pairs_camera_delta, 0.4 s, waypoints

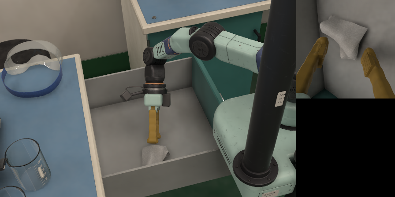R 17 106 1072, -1 100 9, 12 -9 99, 55. Camera 889, -7 -70 -71

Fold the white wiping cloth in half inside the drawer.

position x=+3 y=+10 z=+10 rotation rx=+0.1 ry=-0.3 rz=-0.1 grip=+1
